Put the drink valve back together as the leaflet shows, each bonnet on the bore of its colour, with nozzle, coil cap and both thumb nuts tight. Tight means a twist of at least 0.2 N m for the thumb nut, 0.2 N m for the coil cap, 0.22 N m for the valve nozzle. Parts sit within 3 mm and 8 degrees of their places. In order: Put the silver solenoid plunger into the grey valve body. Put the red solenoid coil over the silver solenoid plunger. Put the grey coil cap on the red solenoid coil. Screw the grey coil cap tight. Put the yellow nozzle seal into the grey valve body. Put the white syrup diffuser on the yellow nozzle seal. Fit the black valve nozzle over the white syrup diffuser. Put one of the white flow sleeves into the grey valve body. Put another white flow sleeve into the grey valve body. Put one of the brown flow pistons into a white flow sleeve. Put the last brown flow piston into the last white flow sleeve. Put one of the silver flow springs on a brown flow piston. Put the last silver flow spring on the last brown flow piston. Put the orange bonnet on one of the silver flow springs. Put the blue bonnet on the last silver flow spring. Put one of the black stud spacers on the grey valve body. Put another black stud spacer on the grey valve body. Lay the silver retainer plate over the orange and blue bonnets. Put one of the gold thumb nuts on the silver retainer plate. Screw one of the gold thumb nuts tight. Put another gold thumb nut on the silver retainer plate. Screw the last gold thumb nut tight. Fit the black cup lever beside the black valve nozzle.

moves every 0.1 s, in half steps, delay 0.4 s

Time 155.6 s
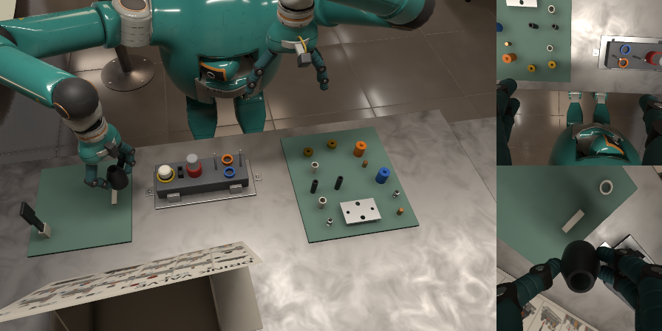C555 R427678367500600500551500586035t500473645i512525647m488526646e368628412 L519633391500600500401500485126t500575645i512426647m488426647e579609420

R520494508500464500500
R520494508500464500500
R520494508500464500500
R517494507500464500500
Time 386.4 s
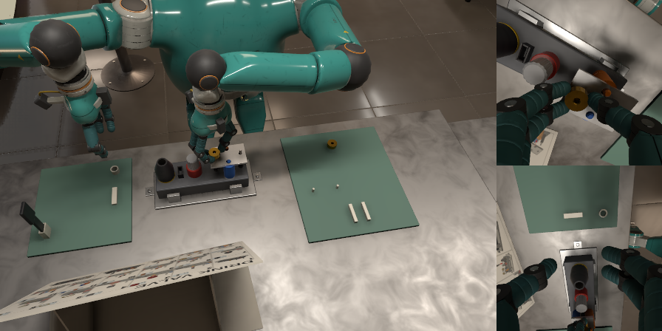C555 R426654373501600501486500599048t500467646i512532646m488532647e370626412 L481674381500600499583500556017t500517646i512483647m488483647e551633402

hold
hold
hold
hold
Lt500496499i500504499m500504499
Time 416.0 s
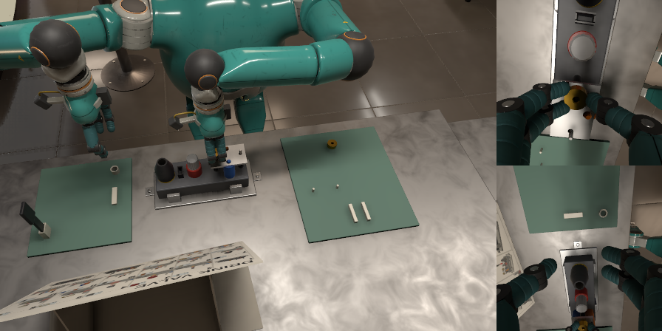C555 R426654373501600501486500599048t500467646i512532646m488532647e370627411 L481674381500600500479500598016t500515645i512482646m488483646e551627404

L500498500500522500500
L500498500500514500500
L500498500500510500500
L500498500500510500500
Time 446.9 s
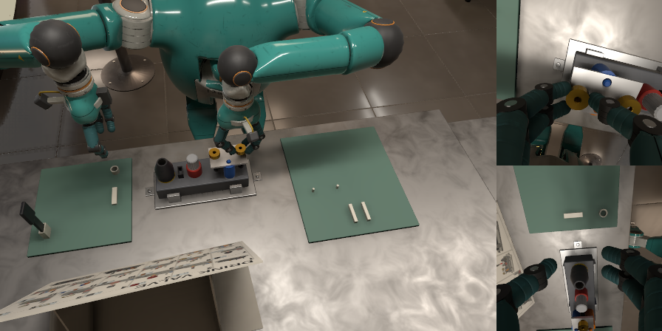C555 R426654373501600501486500599048t500467646i512532646m488532647e370627411 L495674383500600500404500472017t500518645i512483647m488484646e565623408

L499500504500564500500e501506498
L501502504500564500500e501506498
L501502502500564500500e501506498
L501502502500564500500
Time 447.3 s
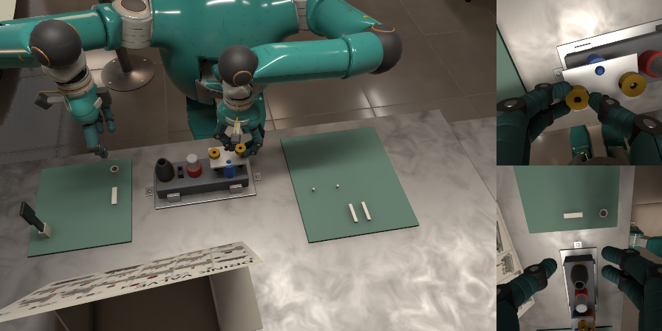C555 R426654373501600501486500599048t500467646i512532646m488532647e370627411 L495674383500600500403500525017t500518645i512483647m488484646e565626407

L501500502500564500500
L501500502501564498500
L501502502501564498500
L501500502500564500500
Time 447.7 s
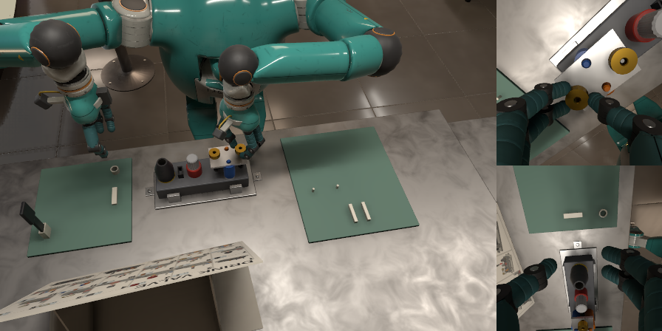C555 R426654373501600501486500599048t500467646i512532646m488532647e369626412 L495674383500600499426500567017t500517645i512483647m488483646e565627407

L502500501500564500500i500509497m500505499
L502502501500562500500
L502500501500562500500
L502500501500564500500e502500501
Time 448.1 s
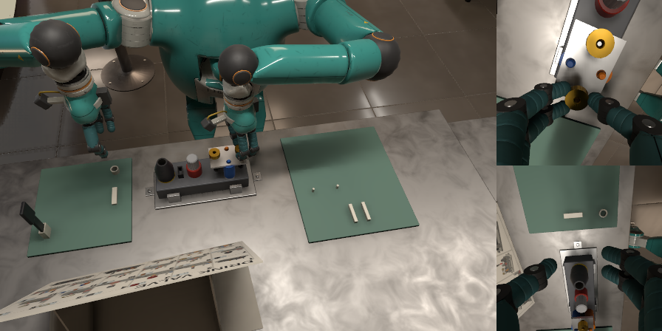C555 R426654373501600501486500599048t500467646i512532646m488532647e369626411 L496674383500600499465501594017t500517645i512483647m488483646e565630406

L502500501501564498500e503482503
L502500501501564498500e503484505
L502500501502564501500e502500501
L502500501502564501500
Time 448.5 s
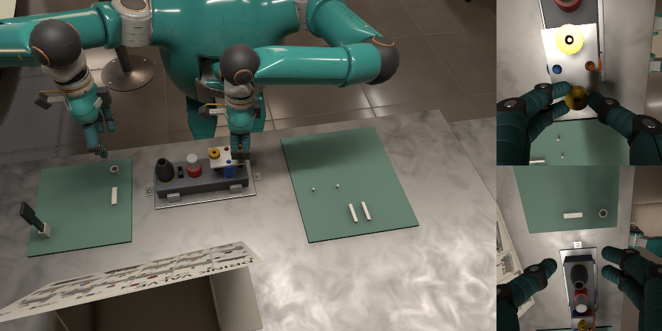C555 R426654373501600501486500599048t500467646i512532646m488532647e369626412 L496674383500600499506501600017t500517645i512483647m488483646e565631406

L502500501500562500500
L502500501500556500500
L500500500500550500500
L500500500500536500500
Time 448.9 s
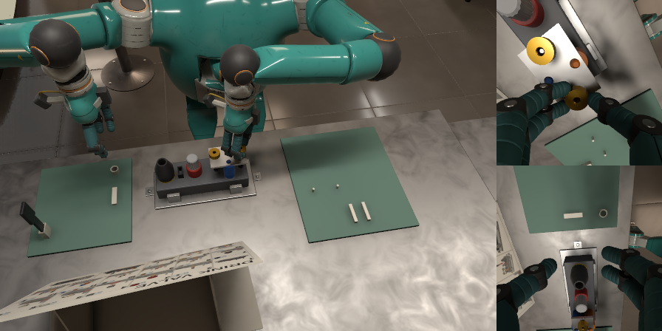C555 R426654373501600501486500599048t500467646i512532646m488532647e370627411 L496674383500600500557500582017t500517645i512483647m488483646e566630406

L500500500500520500500
L500500500500510500500t500495498i500506498m500503499
hold
hold
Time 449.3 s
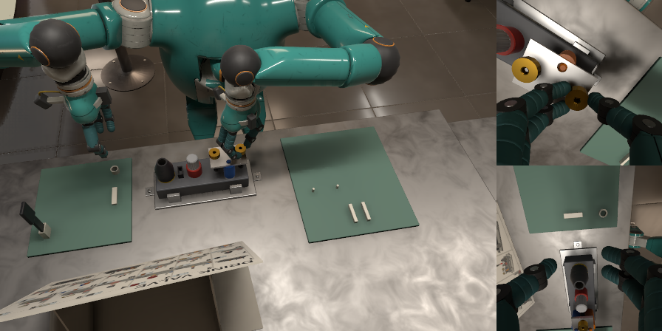C555 R426654373501600500486500599048t500467646i512532646m488532647e370627411 L496674383500600500581500559017t500517645i512483647m488483646e566632406

Lt500496498i500505498
Lt500499500i500502500m500501500
Lt500501500i500499500m500499500
Lt500502500i500498500m500498500
Lt500503500i500497500m500496500
Lt500503500i500497500
Li500497500
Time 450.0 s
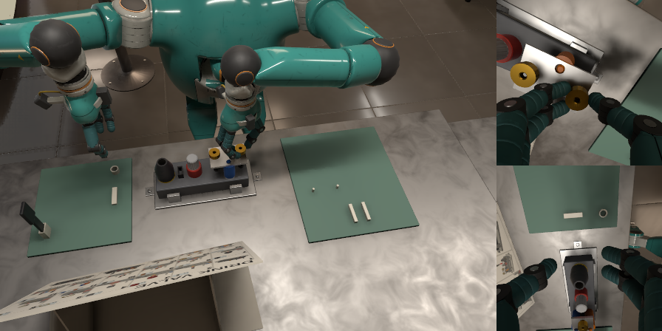C555 R426654373501600501486500599048t500467646i512532646m488532647e370627411 L496674383499600500585501553021t500519645i512481647m488482646e566632406

Lt500502500
hold
L500500500501500498500
L500502500501498498500
L500502500500486500500
L500502500500470500500
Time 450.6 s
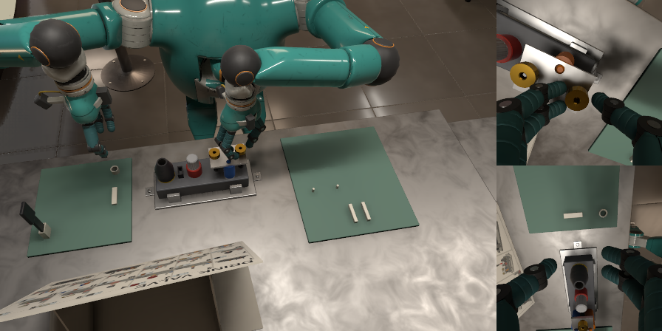C555 R426654373501600501486500599048t500467646i512532646m488532647e370627411 L496674383499600500585500553027t500522645i512478647m488478647e566632406

L499500502500440500500
L499498502500414500500e501482504
L500498500500404500500e503480505
L500500500500402500500e501484504
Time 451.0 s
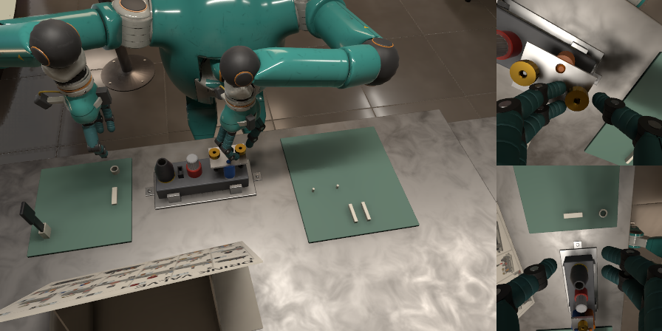C555 R426654373501600501486500599048t500467646i512532646m488532647e370627411 L496674383500600500578500562028t500523645i512478647m488478647e565632406

Re500502500 L498504499500402500500e501488504
L498498499500402500500
L498500499500402500500
L498498499500400500500
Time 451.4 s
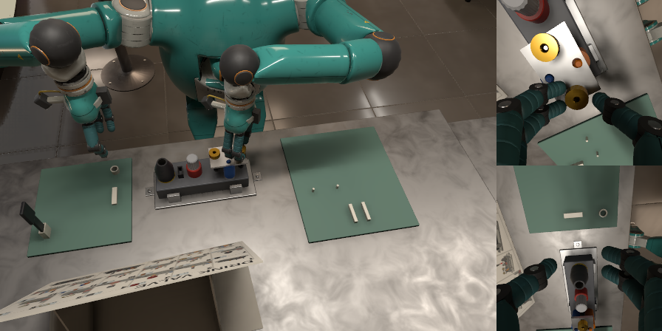C555 R426654373501600501486499599048t500467646i512532646m488532647e369626411 L496674383500600501521499598028t500523645i512478647m488478647e566629406

L500500500500400500500
L500500500500402500500e500480506
L498500499500402500500
L498500499500402500500
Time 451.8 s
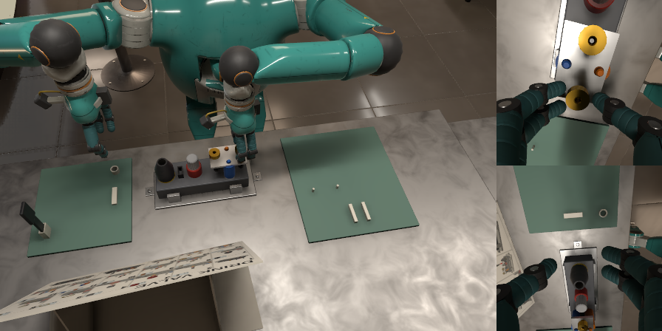C555 R426654373501600500486500599048t500467646i512532646m488532647e370626412 L496674383500600500450500587028t500523645i512478647m488478647e565626407

L501500498500402500500
L501498498500400500500
L501500498500400500500e500478508
L501500498500402500500e497476510
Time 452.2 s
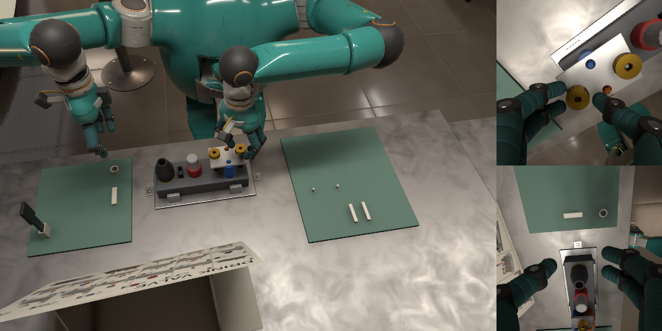C555 R426654373501600500486500599048t500467646i512532646m488532647e369626412 L495674383500600501405500531028t500523645i512478647m488478647e565622408

L501498498500402500500
L502500501500402500500
L500498500498402499500
L502500501500402500500
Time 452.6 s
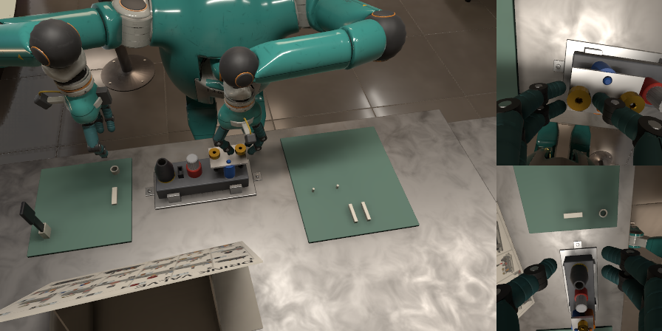C555 R426654373501600500486500599048t500467646i512532646m488532647e369626412 L496674382500600500406500466028t500523645i512478647m488478647e565619409

L500500500500402500500e495476509
L502500499500400500500e495474511
L500500500500400500500e495476509
L502502501500402500500e495480509
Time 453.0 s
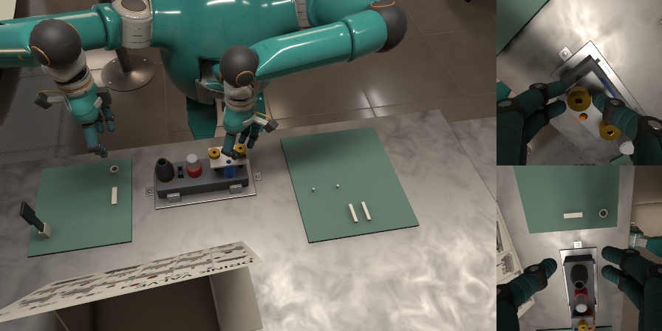C555 R426654373501600500486500599048t500467646i512532646m488532647e370627411 L496674383500600500461500408028t500523645i512478647m488478647e565614412

L500500500500402500500e493478510
L502502501502402501500e493480510
L500498500500402500500
L501500502500402500500
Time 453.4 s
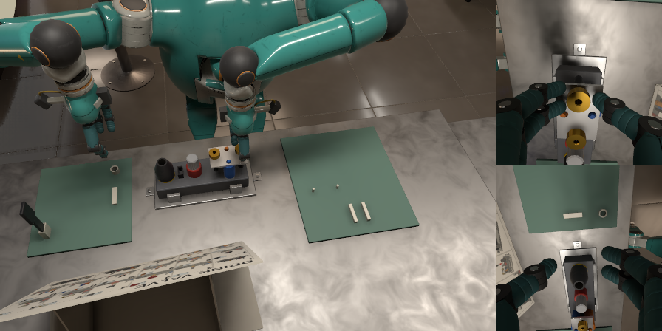C555 R426654373501600500486500599048t500467646i512532646m488532647e369626412 L496674382500600499533499406028t500523645i512478647m488478647e564609414

L501500502500402500500
L502500501500406500500
L499500502500428500500
L500500500500456500500
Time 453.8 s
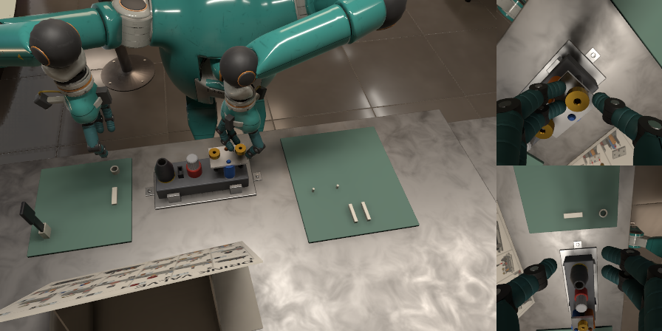C555 R426654373501600500486500599048t500467646i512532646m488532647e369626412 L496674383500600500588500453028t500523645i512478647m488478647e562604416

L500500500500480500500
L500500500500494500500
hold
L500500500500500500500
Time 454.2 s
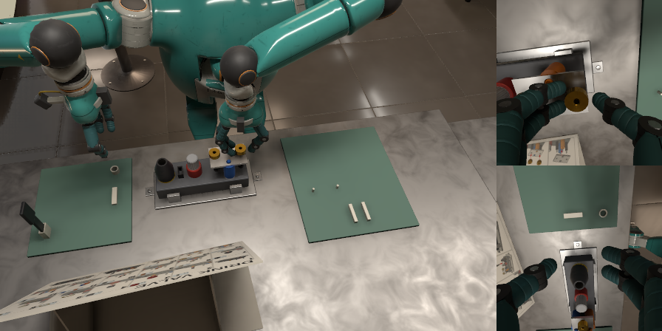C555 R426654373501600500486500599048t500467646i512532646m488532647e369626412 L496674383500600500600500505028t500523645i512478647m488478647e560601418

Lt500496500i500505499m500504500
Lt500495500i500506499m500505500
Lt500495500i500506500m500505500
Lt500495500i500505500m500500499
Lt500499500i500501500m500501500
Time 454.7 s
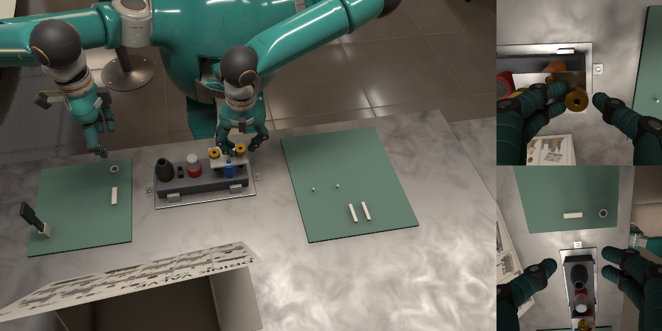C555 R426654373501600501486500599048t500467646i512532646m488532647e369626412 L496674383500600500600500508026t500522645i512479647m488479647e560601418

Lt500497499i500502499m500504499
Lt500494497i500505498m500507498
Lt500493497i500506498m500507498
L500500500500502500500t500493497i500507498m500507498
L500500500500508500500m500507498
L500500500500518500500t500493498
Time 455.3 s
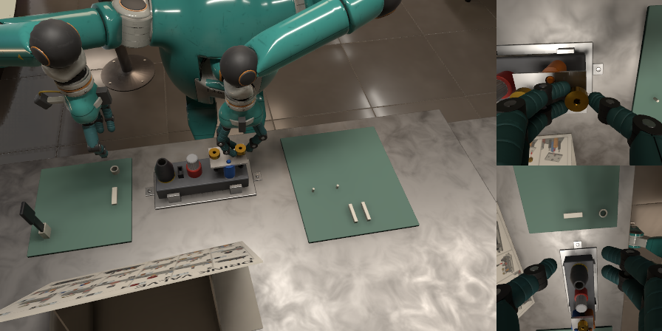C555 R426654373501600501486500599048t500467646i512532646m488532647e369626412 L496674383500600500600500508018t500517645i512483647m488482647e560601418

L501500498500534500500
L501500498500552500500t500492497
L501500498500566500500m500507498
L501500498500574500500e506512493
L501500498500576500500
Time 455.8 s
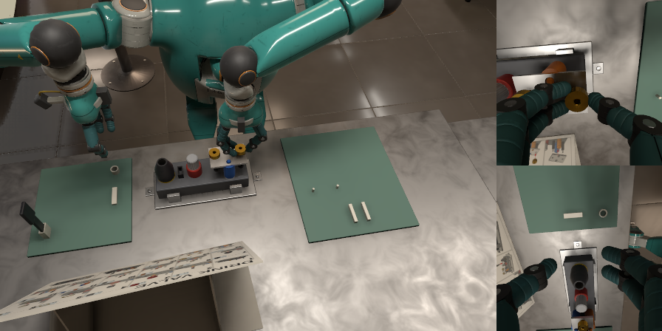C555 R426654373501600500486500599048t500467646i512532646m488532647e369626412 L496674383500600500600500498017t500517645i512483647m488482646e561602417

L501498498500578500500
L501500498500578500500
L499500498500578500500
L498500499500578500500
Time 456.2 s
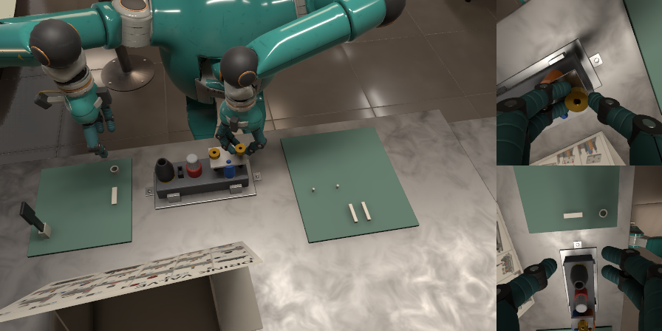C555 R426654373501600500486500599048t500467646i512532646m488532647e369626412 L496674382500600500590500456017t500517645i512483647m488482646e562604416

L500500500500578500500
L500500500500578500500
L500500500500578500500
L500500500500578500500e501510496
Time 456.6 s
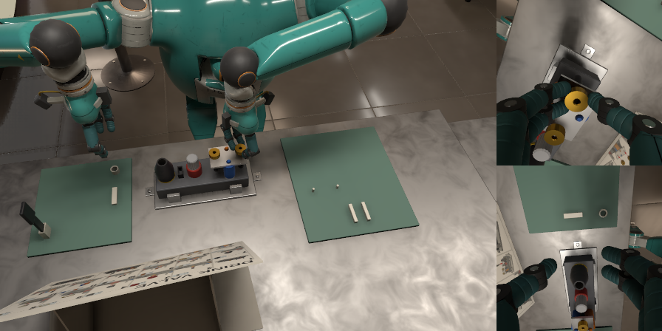C555 R426654373501600501486500599048t500467646i512532646m488532647e369626412 L496674382500600500551500414017t500517645i512483647m488482647e563608414

L498500499500578500500
L498500501500578500500
L499500502500578500500
L499500502500578500500
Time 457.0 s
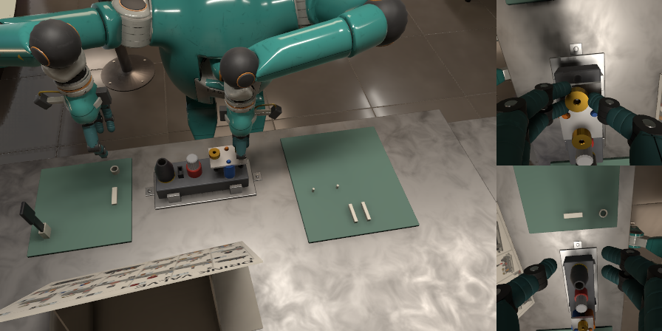C555 R426654373501600500486500599048t500467646i512532646m488532647e369626412 L496674382500600500487500401017t500517645i512484647m488482647e564613412

L499500502500578500500
L499500502500578500500
L499500502500578500500e501510496
L499500502500578500500e501510496
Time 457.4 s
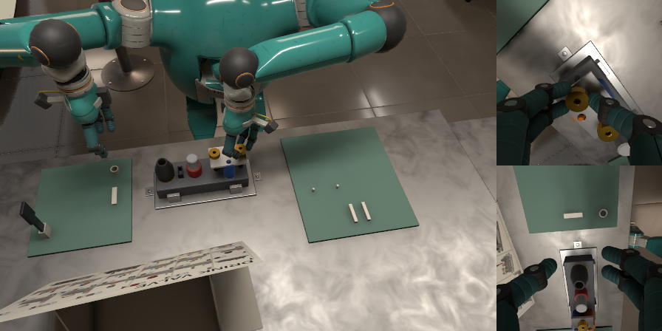C555 R426654373501600500486500599048t500467646i512532646m488532647e370626412 L496674382500600500440500420017t500517645i512484647m488483646e565616411

L499500502500578500500e501512496
L499500502500578500500e501512496
L499500502500578500500
L501500502500578500500
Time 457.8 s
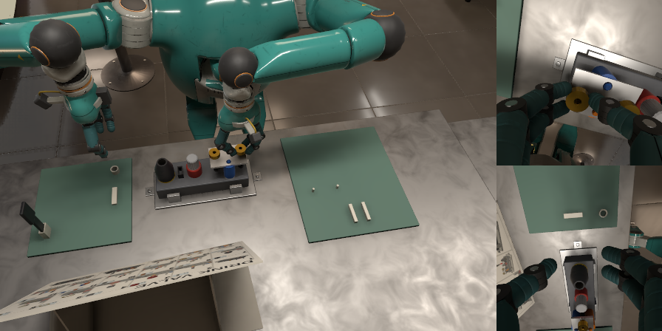C555 R426654373501600501486500599048t500467646i512532646m488532647e369626412 L495674382500600500404500473017t500518645i512484647m488483646e565620409

L501500502500578500500
L501500502500578500500
L501502502502578501500
L501502502502578501500
